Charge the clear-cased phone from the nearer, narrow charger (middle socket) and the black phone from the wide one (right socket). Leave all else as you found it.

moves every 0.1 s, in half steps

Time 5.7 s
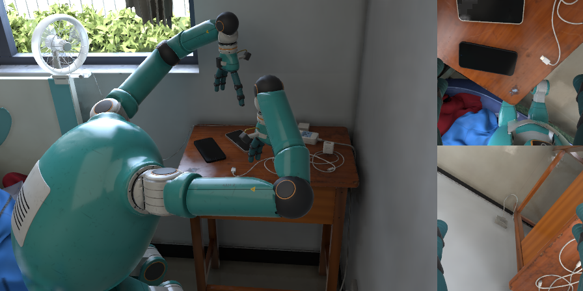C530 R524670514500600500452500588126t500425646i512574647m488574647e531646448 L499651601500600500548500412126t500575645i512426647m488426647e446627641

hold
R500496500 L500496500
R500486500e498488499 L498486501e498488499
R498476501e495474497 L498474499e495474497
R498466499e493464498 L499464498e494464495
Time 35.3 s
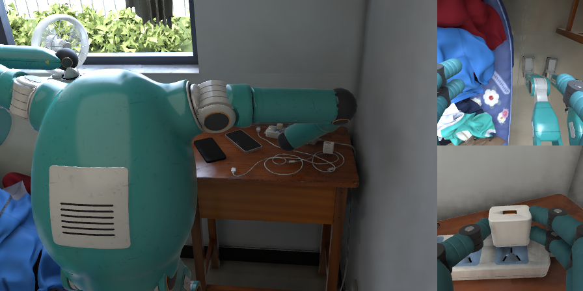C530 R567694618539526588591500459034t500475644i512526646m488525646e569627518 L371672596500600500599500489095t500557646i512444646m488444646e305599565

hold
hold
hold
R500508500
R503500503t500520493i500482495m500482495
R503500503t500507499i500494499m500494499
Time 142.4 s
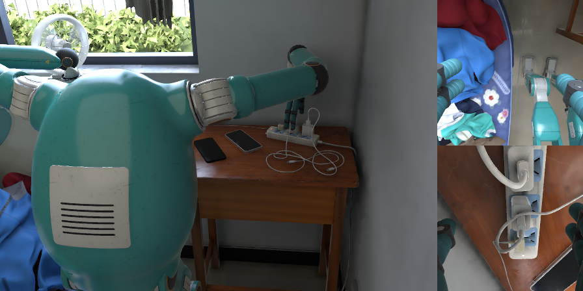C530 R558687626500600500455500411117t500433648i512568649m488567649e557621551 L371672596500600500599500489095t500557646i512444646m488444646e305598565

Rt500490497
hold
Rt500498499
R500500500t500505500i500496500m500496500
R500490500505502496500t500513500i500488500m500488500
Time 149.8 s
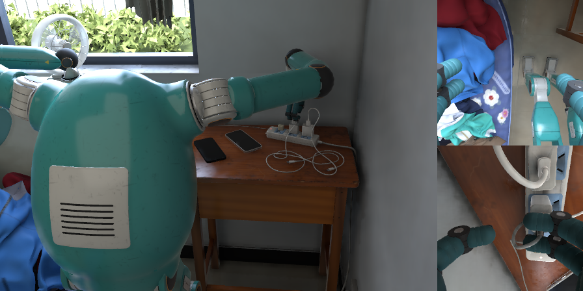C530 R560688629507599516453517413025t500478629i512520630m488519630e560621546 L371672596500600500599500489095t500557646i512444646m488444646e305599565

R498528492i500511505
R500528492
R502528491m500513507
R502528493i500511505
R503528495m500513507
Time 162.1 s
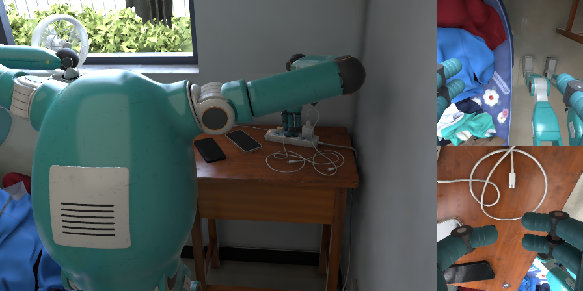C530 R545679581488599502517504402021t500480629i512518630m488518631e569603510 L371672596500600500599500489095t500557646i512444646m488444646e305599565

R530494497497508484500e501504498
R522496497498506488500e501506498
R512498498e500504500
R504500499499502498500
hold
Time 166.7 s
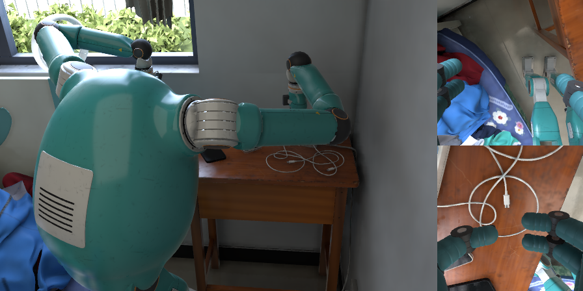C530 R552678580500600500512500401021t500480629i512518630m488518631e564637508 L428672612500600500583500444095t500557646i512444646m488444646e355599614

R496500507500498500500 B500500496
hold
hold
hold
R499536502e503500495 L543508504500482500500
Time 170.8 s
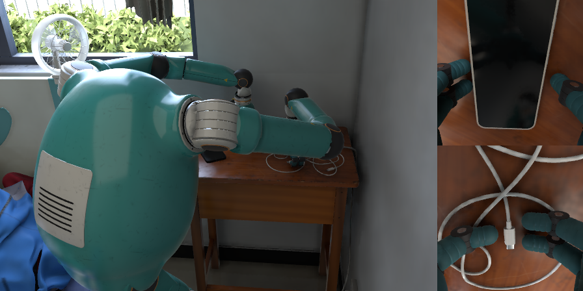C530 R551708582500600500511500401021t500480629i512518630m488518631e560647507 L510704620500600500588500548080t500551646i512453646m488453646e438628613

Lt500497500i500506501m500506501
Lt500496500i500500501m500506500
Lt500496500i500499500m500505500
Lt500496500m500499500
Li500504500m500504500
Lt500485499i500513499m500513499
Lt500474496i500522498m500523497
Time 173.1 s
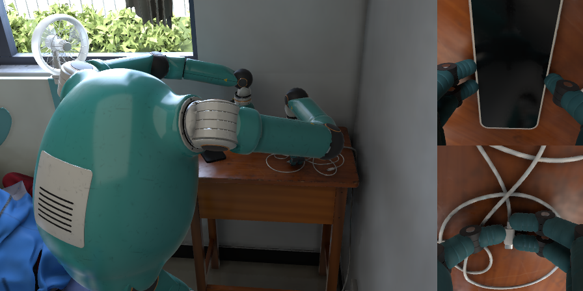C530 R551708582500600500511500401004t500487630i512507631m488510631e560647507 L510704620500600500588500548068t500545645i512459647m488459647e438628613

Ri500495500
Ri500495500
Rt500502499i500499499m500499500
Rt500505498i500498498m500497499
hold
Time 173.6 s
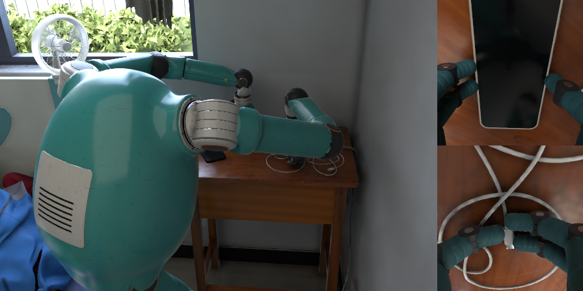C530 R551708581500600500511500401003t500487629i512504631m488510630e560647507 L510704620500600500588500548068t500545645i512459647m488459647e438628613

hold
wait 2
Rt500505498i500497498m500496498
hold
hold
R500496500
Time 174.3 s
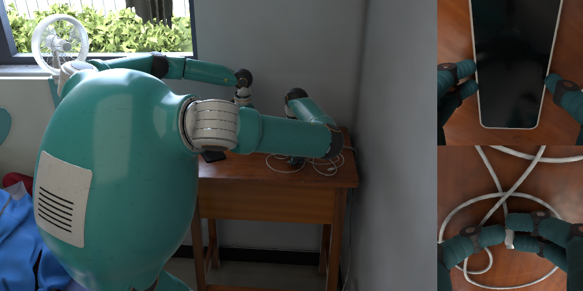C530 R551708582500600500511500401002t500487629i512504631m488510630e560647507 L510704620500600500588500548068t500545645i512459647m488459647e438628613

R500488500
R501484502t500505497
R500484500
R500484500
R500486500
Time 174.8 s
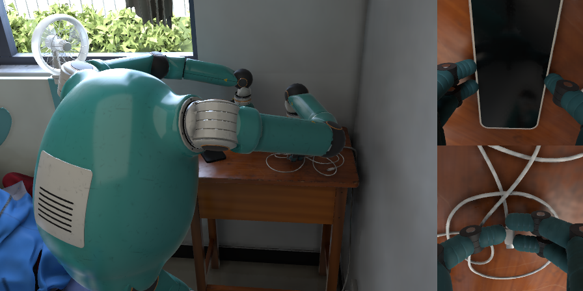C530 R551704582500600500511500401002t500488629i512504631m488510631e561645507 L510704620500600500588500548068t500545645i512459647m488459647e438628613

R500492500
hold
hold
hold
R486480508500516500500
R469462516500536500500
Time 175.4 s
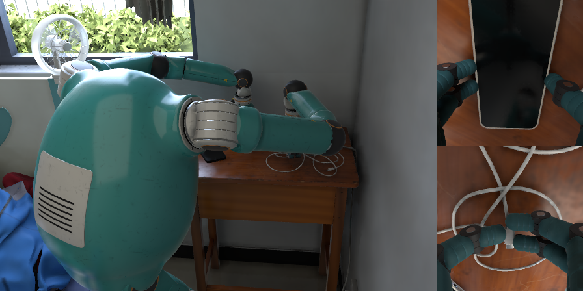C530 R549700583500600500502500400002t500488629i512504631m488510631e561644508 L510704620500600500588500548068t500545645i512459647m488459647e438628613

R456472520501554502500
R448492522501564502500
R443502526501570502500
R442504528502572501500
R443506526500574500500
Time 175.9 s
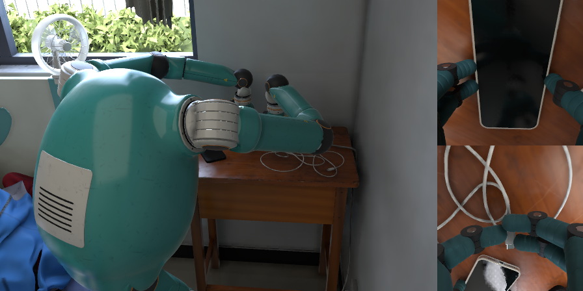C530 R534699589499600502442501418000t500488629i512501629m488510631e555648516 L510704620500600500588500548068t500545645i512459647m488459647e438628613

R444508523500572500500
R451508523502562501500e464528526
R458512521501550502500
R474518516501530502500
R487522512500512500500
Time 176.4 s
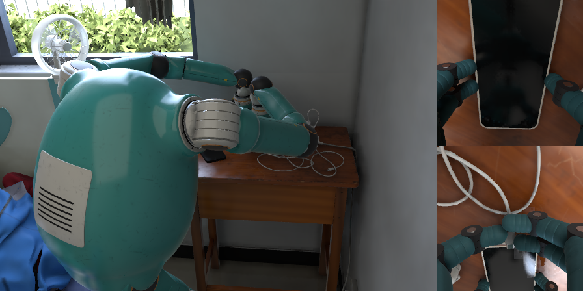C530 R524701595499600503413500451000t500489629i512501629m488510631e546654522 L510704620500600500588500548068t500545645i512459647m488459647e438628613

R495524510
R495522510
R497514505
hold
R500500500
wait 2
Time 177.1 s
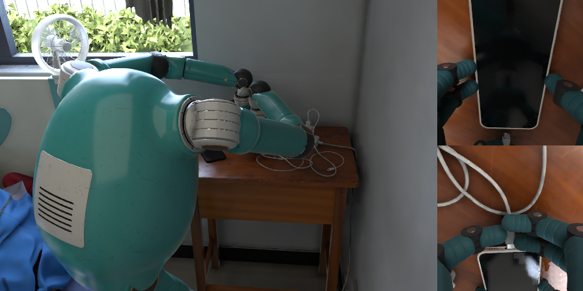C530 R523706596499600502412500452000t500489629i512501629m488510631e544655524 L510704620500600500588500548068t500545645i512459647m488459647e438628613

R501504504499498504500
R502506506498496509500
R502508506497494509500
R502508506497494509500
hold
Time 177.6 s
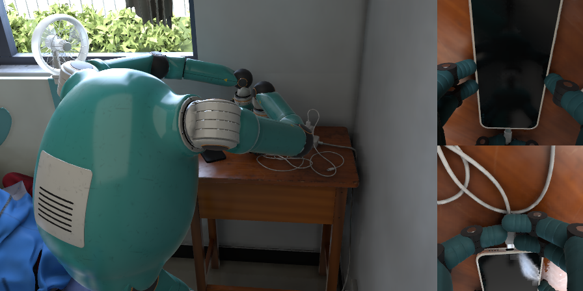C530 R523708598492600500414493449000t500489629i512501629m488511631e544655525 L510704620500600500588500548068t500544645i512459647m488459647e438628613

hold
hold
R499500504
R499500504498500501500
R499500504
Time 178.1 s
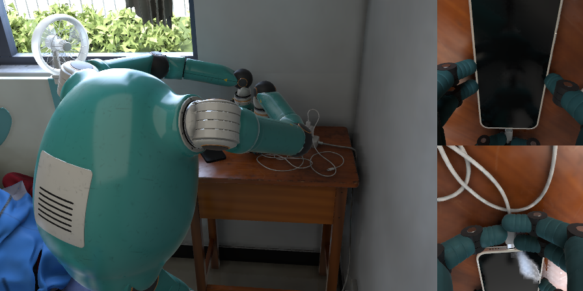C530 R523707598491600499414492449000t500489629i512501629m488511631e543655526 L510704620500600500588500548068t500544645i512459647m488459647e438628613

R497500505
R497500505
R497502505
hold
R499500502
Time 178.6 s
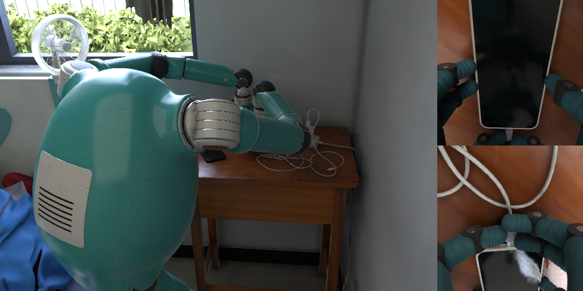C530 R522708599491600499415492449000t500489629i512501629m488511631e542655526 L510704620500600500588500548068t500545645i512459647m488459647e438628613

hold
hold
hold
hold
hold
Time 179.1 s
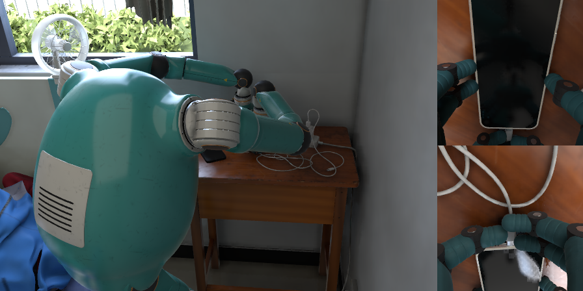C530 R522708599491600499415492449000t500489629i512501629m488511631e542655527 L510704620500600500588500548068t500544645i512459647m488459647e438628613

R500502500
hold
hold
R501500502
hold
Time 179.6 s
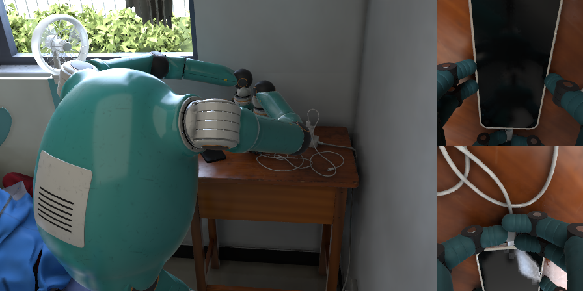C530 R522708599491600499415492449000t500489628i512501629m488511631e542655527 L510704620500600501588500548068t500545645i512459647m488459647e438628613

hold
hold
R498498501
hold
R498500501
R498502501
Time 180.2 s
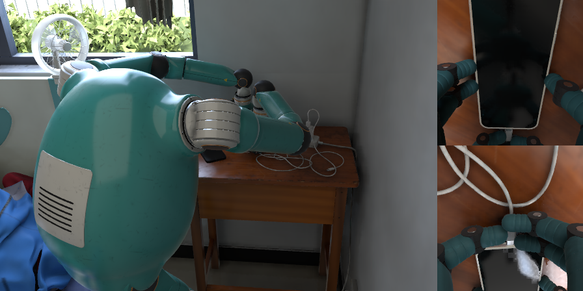C530 R522707599491600499415492449000t500489628i512501629m488511631e542654527 L510704620500600500588500548068t500544645i512459647m488459647e438628613

hold
R500502500
hold
hold
Rt500503499i500501500
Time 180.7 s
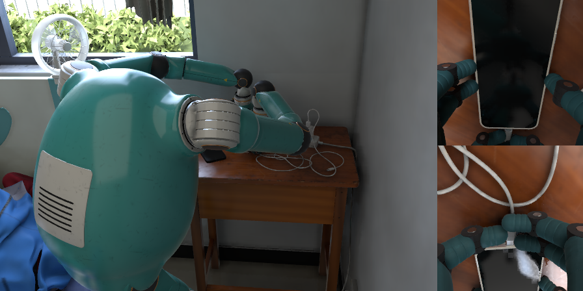C530 R522708599491600499415492449000t500489628i512501629m488511631e542655527 L510704620500600500588500548068t500544645i512459647m488459647e438628613

Rt500498500i500507501m500500499
Rt500493502i500515502m500506499
Rt500491502i500516501m500508499
Rt500493501i500511501m500507500
Ri500507500
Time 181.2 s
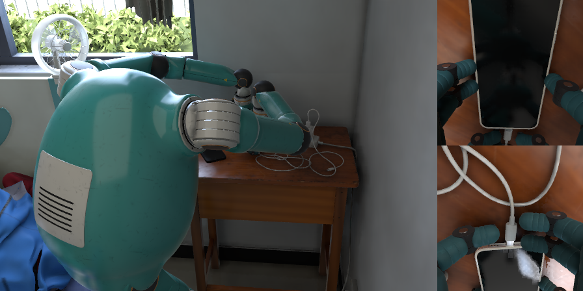C530 R522708599491600499415492449019t500481630i512517630m488518630e542655527 L510704620500600500588500548068t500544645i512459647m488459647e438628613

Ri500503500
Ri500501500
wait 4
R502500499497500497500
R503500497493498492500
R504500493490498488500
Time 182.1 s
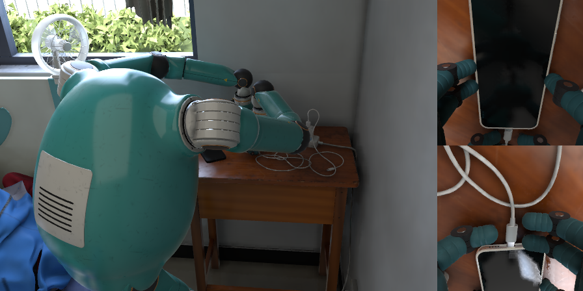C530 R522708599493600498414493449022t500480630i512519630m488518630e542654528 L510704620500600500588500548068t500544645i512459647m488459647e438628613

R503502491490498486500
R503502495491498490500
hold
R500498500499500498500
R499500498
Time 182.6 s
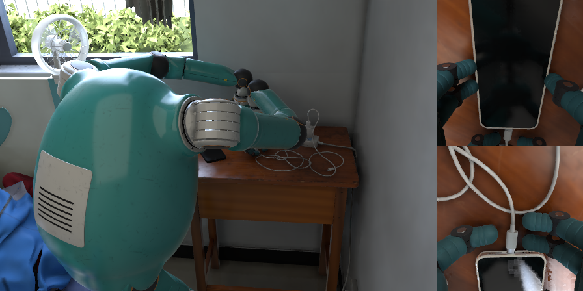C530 R523708598501600491415496448022t500480630i512519630m488518630e540652530 L510704620500600500588500548068t500544645i512459647m488459647e438628613

hold
hold
R500504500
R500506500t500506499i500495500m500495500
hold
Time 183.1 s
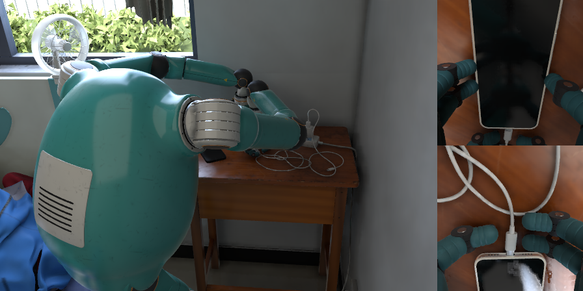C530 R523709597502600491415497448020t500481630i512518630m488518630e540653530 L510704620500600500588500548068t500544645i512459647m488459647e438628613

Rt500505500i500495500m500495500
Rt500503500i500495500m500495500
Rt500502500i500495500m500495500
Rt500503500i500495500m500495500
Rt500499500i500495500m500501500
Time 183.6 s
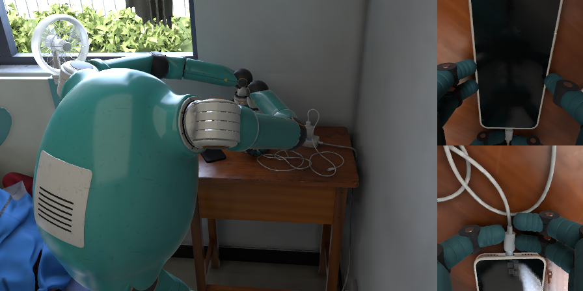C530 R523709597502600491415497448007t500487630i512510631m488511631e540653530 L510704620500600500588500548068t500544645i512459647m488459647e438628613

Ri500495500m500501500
Ri500495500
Rt500499500i500495500
Ri500495500
Ri500495500
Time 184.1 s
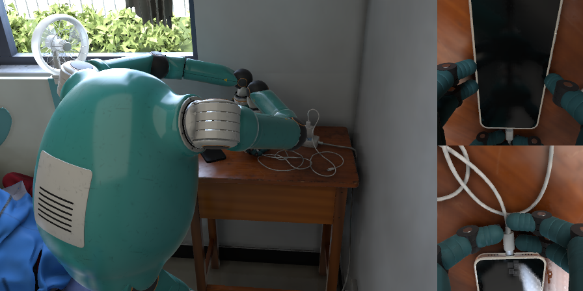C530 R523708597502600491415497448006t500485630i512504631m488512631e540653530 L510704620500600500588500548068t500544645i512459647m488459647e438628613

Rt500508496i500496496m500495497
Rt500514492i500491493m500490494
Rt500518488i500488490m500486492
Rt500513493i500490493m500489495
hold
